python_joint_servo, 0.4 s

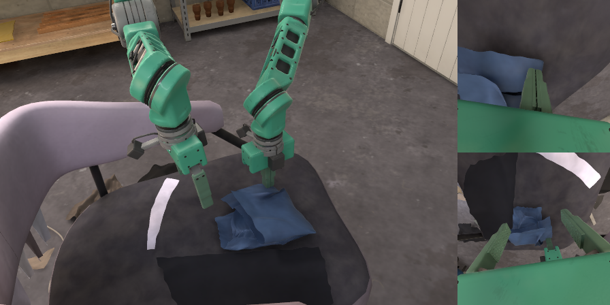R joints -14 15 17 70 139 130 33, 508 -86 618, -5 10 -99, -90 -43 0, 100. L joints -21 -20 56 43 29 -96 74, 406 78 484, 0 0 -100, -40 92 0, 0. Torso joints 107. Base. Camera 1064 -16 1171, -76 1 -65, 6 100 -7
right.servo_j([-0.239, 0.262, 0.296, 1.226, 2.430, 2.267, 0.570])
right.gripper.move(0.100)
left.servo_j([-0.373, -0.341, 0.983, 0.750, 0.502, -1.670, 1.286])
left.gripper.move(0.000)
torso.move(0.107)
base.move(0.000, 0.000, 0.000)

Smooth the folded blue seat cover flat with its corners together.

left.servo_j([-0.326, -0.291, 0.993, 0.723, 0.524, -1.718, 1.260])
